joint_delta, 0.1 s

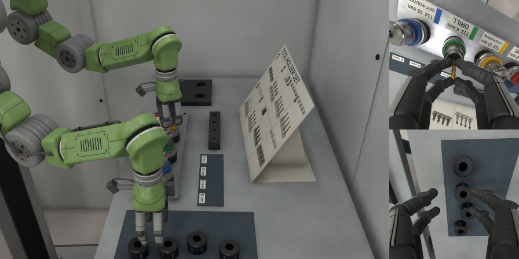R joints 25 -13 49 77 60 -148 -51, 431 -357 117, 0 0 -100, 6 100 0, 52, tips 18 -34 147, 18 34 147, -18 34 147, -18 -34 147. L joints -24 -17 70 57 124 142 76, 453 36 150, 0 0 -100, -31 95 0, 2, tips 18 8 147, 18 -10 147, -18 -6 146, -18 6 146. Torso joints 828. Base. Camera 532 -1003 812, 0 83 -55, 100 -1 -3

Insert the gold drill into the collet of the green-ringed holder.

R500501500499500500500501t500500500i500500500m500500500r500499500 L500499499501501499501502t500502500i500499500m500498500r500502500 B500500500
